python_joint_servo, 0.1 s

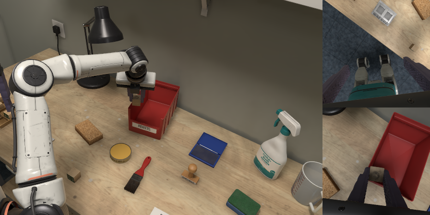R joints 129 -6 112 84 70 66 123, 533 -524 1050, 40 -11 -91, -28 -96 0, 31. L joints 126 -6 -75 61 119 -115 78, 366 -68 1195, 0 0 -100, 0 -100 0, 128. Torso joints 307. Camera -269 -367 1713, 72 -23 -65, -23 -97 9
right.servo_j([2.253, -0.102, 1.959, 1.462, 1.217, 1.147, 2.153])
right.gripper.move(0.031)
left.servo_j([2.204, -0.104, -1.301, 1.056, 2.072, -2.009, 1.363])
left.gripper.move(0.128)
torso.move(0.307)

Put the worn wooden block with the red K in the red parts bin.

right.servo_j([2.161, -0.055, 1.898, 1.320, 1.215, 1.135, 2.410])
right.gripper.move(0.000)
left.servo_j([2.204, -0.106, -1.302, 1.054, 2.072, -2.010, 1.362])
